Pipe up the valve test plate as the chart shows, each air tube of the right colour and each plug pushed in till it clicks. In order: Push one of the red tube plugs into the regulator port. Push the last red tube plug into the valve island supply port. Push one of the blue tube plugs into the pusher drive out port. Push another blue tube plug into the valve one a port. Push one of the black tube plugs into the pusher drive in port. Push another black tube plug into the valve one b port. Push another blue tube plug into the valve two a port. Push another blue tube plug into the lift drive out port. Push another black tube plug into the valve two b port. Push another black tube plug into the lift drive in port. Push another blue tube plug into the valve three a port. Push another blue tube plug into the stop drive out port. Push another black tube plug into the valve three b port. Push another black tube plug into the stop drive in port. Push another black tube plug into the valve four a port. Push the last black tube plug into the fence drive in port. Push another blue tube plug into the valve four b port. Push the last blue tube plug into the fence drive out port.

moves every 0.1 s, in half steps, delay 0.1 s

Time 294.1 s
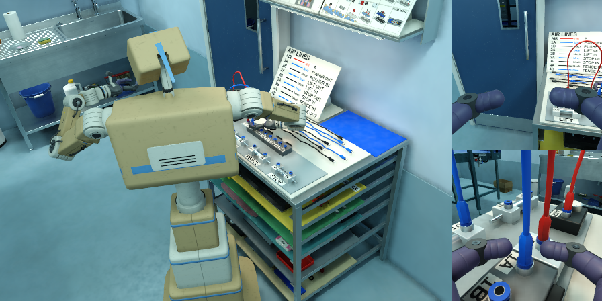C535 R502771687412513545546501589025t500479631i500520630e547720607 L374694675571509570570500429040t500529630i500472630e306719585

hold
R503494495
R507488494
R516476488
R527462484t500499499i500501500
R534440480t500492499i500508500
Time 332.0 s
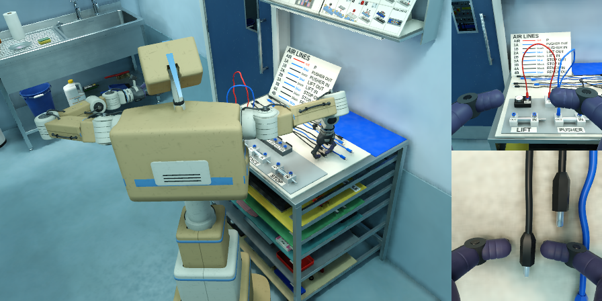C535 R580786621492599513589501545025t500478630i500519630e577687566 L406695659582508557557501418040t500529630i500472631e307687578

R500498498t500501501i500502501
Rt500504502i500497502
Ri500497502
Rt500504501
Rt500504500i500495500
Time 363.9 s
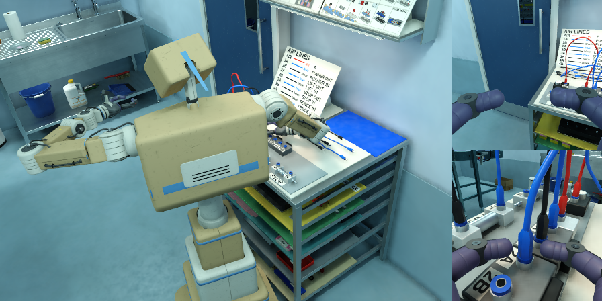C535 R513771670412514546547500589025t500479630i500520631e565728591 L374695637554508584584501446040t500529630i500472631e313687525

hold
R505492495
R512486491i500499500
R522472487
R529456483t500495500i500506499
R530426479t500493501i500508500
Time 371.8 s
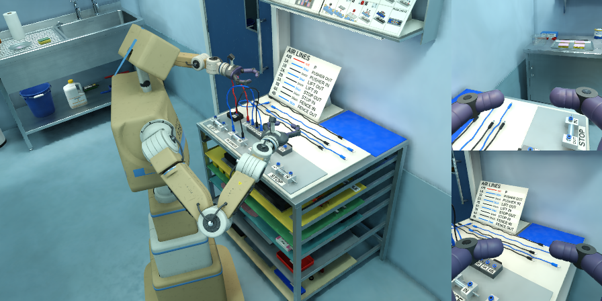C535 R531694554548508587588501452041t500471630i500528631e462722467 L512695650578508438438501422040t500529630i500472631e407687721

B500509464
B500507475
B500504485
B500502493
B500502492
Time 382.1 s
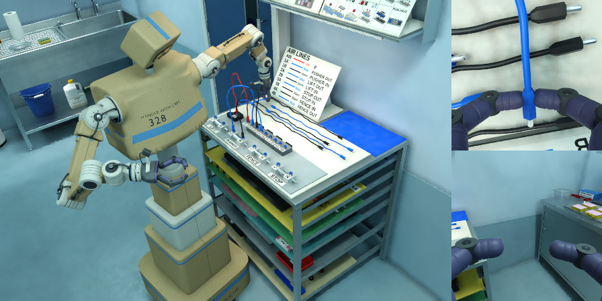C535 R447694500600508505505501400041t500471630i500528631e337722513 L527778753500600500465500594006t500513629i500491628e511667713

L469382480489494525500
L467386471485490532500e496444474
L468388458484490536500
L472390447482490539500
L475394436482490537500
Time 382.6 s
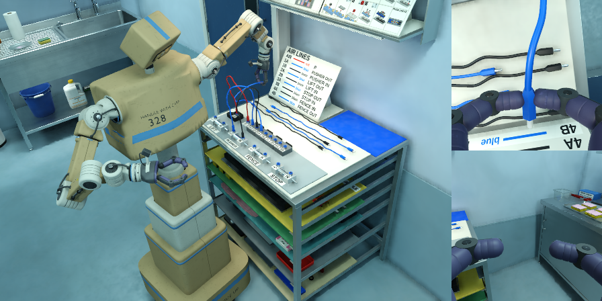C535 R447694500600508505505501400041t500471630i500528631e338722513 L519749746479597490459500591006t500513629i500491628e510649706

L480400429481492535500
L482404418481492535500
L484414411481490535500
L489420406481490533500
L492424401480490531500
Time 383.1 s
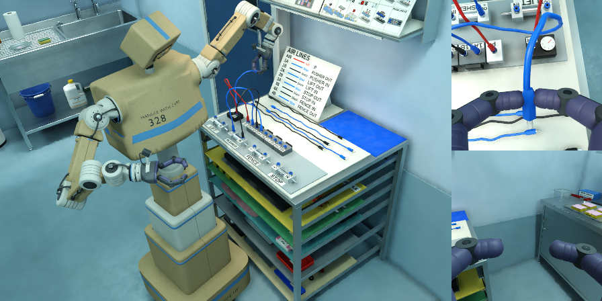C535 R447694500600508505505501400041t500471630i500528631e337722513 L513723725452583474452500588006t500513629i500491628e507637699

L493432397482488529500
L492440391481488527500
L491446385479488527500
L491454385481488527500
L492464383479488525500e471516552
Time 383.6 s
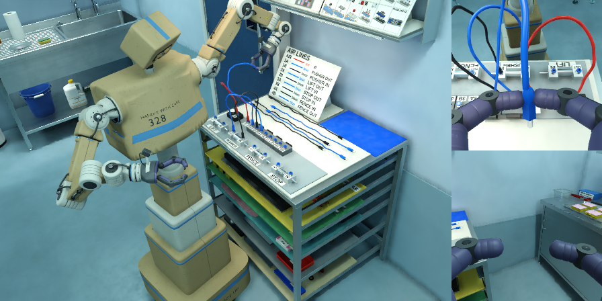C535 R447694500600508505505501400041t500471630i500528631e337722513 L511706696436564457444500583006t500513629i500491628e500629698

L493472379477488526500e478538568
L494480380477486528500e490564576
L494484382477486528500
L497490402479488523500
L496494425482490518500
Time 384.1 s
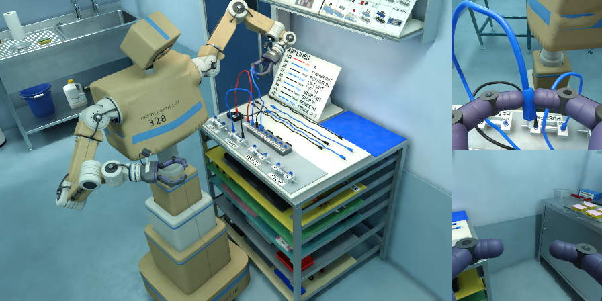C535 R447694500600508505505501400041t500471630i500528631e338722513 L509698664429538441436499577006t500513629i500491628e496640713

L497496458488492511500
hold
L497498497
L496498499
hold
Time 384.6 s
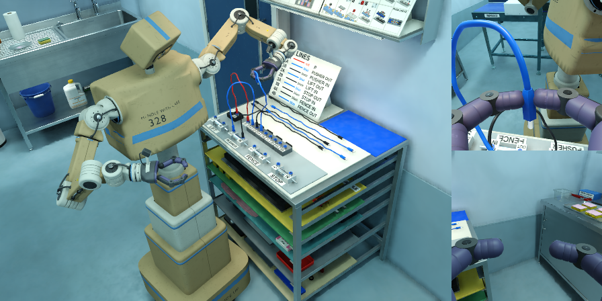C535 R447694500600508505505501400041t500471630i500528631e337722513 L509697653429527435432500574006t500513629i500491628e498651719

hold
B499499505
B496498519
B493496536
B490494551
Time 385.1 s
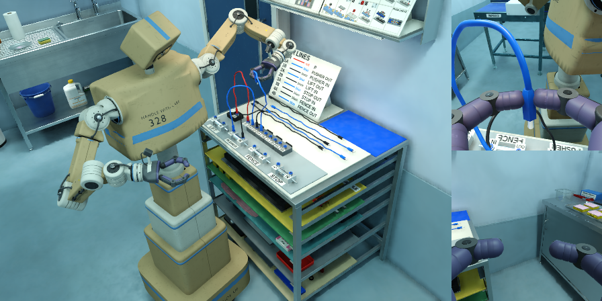C535 R448694500600508506506501400041t500471630i500528631e339722512 L508697654430527434431500573006t500513629i500491628e494651722

B488493560
B487492563
B487492562
B489493555
B492495540
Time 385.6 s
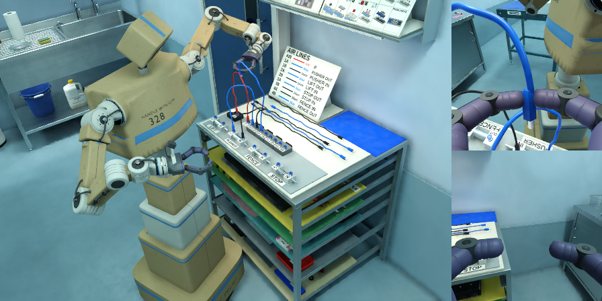C535 R466694516596508528528501404041t500471630i500528631e357722502 L490697679447527420417500555006t500513629i500491628e463651741

B495498523
B497499512
B496499518
B493498533
B489498548
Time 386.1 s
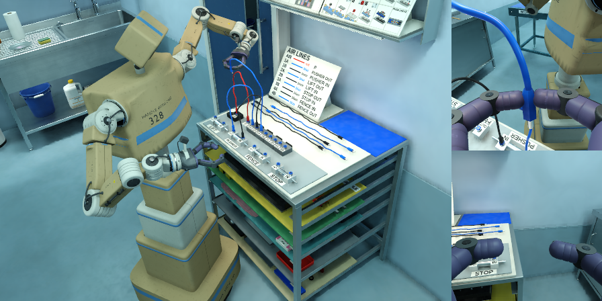C535 R474695523592508538538501407041t500471630i500528631e366722499 L481697689455527415411500547006t500513629i500491628e448651748

B486497558
B485496563
B486496562
Lt500487492i500516491 B488497555
B490498544
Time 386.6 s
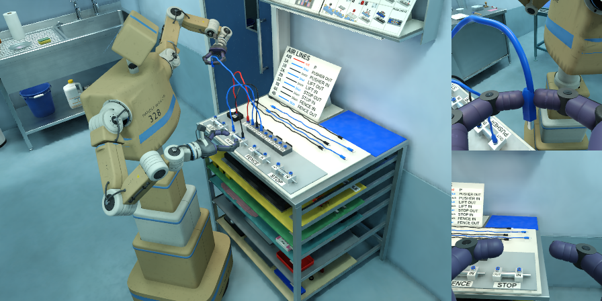C535 R485694545582508556556501417041t500471630i500528631e385722498 L458697708474527407404500527006t500513629i500491628e413651758

B494499527
hold
hold
hold
hold
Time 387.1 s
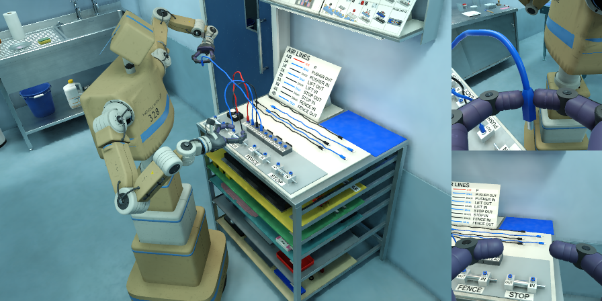C535 R489694554577508563563501423041t500471630i500528631e394722499 L448697714482527405402500518006t500513629i500490629e399651760

hold
hold
hold
hold
hold
hold
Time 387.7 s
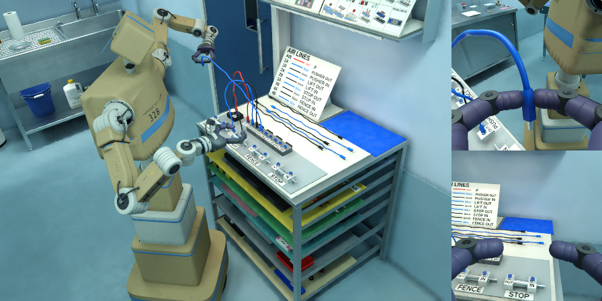C535 R489694554577508563563501423041t500471630i500528631e394722499 L448697714482527405402500519006t500513629i500490629e399651760

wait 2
R498498498
L501498496496500501500
L510498492488496501500
L522504487478494503500
L527522484472494504500
L527548482474494504500
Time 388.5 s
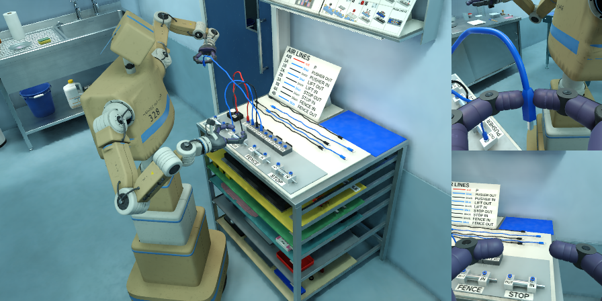C535 R489694553577508563563501423041t500471630i500528631e394722499 L451698712484518403401500516006t500513629i500490629e399659763

L518578488484496502500
L505598495494498499500
L495608497
L493612495
L495608497
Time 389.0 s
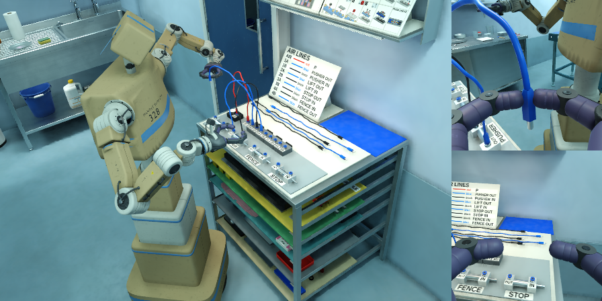C535 R489694554577508563563501423041t500471630i500528631e394722499 L455719710486504401401501514006t500513629i500490629e410675765

L496608499
L495606497
L495604495
L495592497
L497574497
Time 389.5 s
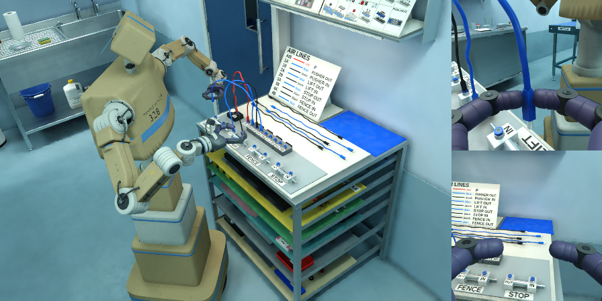C535 R489694554577508563563501423041t500471630i500528631e394722499 L455749710486504401401501514006t500513629i500490629e422693761

L500556498
L500536498
L498516498
hold
hold
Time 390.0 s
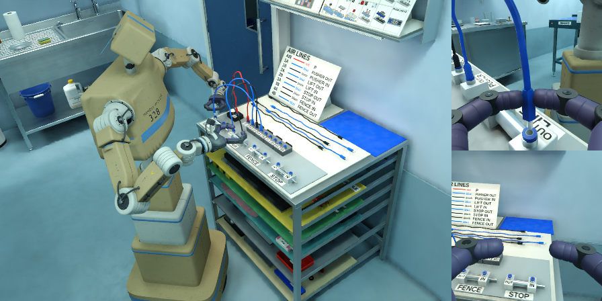C535 R489694554577508563563501423041t500471630i500528631e394722499 L455763710487504401401501513006t500513629i500490629e427704756

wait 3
L498496500
hold
hold
L498500500
L498502502t500487491i500518489
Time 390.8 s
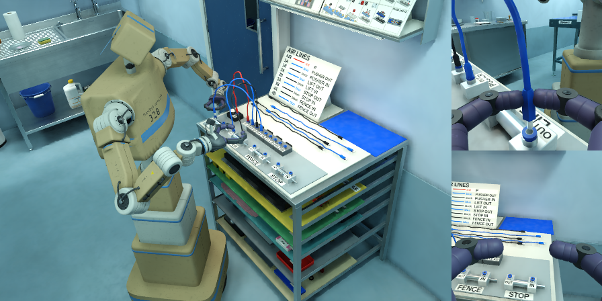C535 R489694554577508563563501423041t500471630i500528631e394722499 L455763710487505401401501513006t500513629i500490629e426704756

L500506498
L498508492
L496508493
L497506497
L498506500
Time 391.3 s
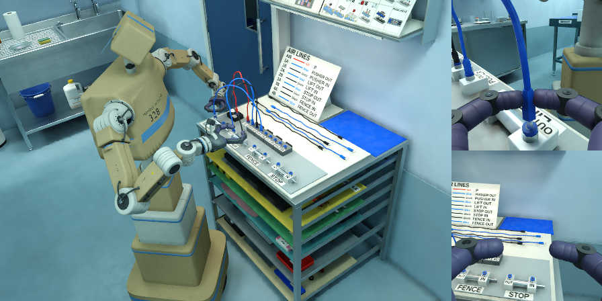C535 R489694554577508563563501423041t500471630i500528631e394722499 L455766710487505401401501513006t500513629i500490629e427706755

L498506502
L497506503
L496508501
L498510500
L498510498
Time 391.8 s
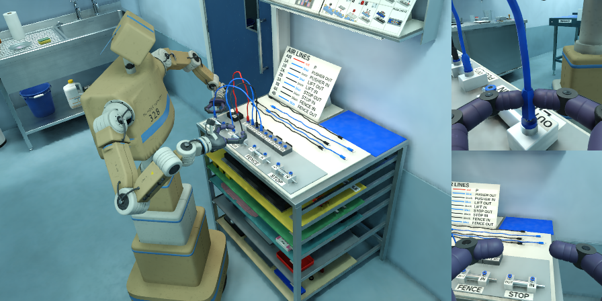C535 R489694553577508563563501423041t500471630i500528631e394722499 L455768710487505401401501513006t500513629i500490629e428709753

L498512498
L498514500
L498512500
hold
L498502500
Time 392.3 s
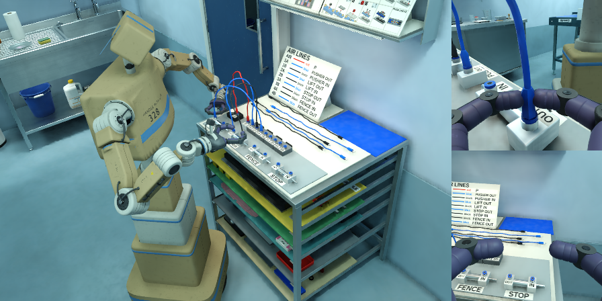C535 R489694553577508563563501423041t500471630i500528631e394722499 L455769710487505401401501514006t500513629i500490629e429711752

L498500500
L498500500
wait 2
L498498500t500490495i500514492
L498494500t500493496i500511494
Lt500494497i500508496
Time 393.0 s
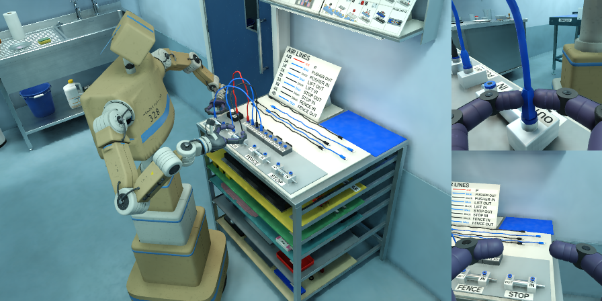C535 R489694553577508563563501423041t500471630i500528631e394722499 L455769710487505401401501513006t500513629i500490629e428710752

L496492499t500495497i500506497
Lt500496498i500505498
Lt500497498i500505498
L498494498i500504498
hold
L498496498t500498499i500503499
hold
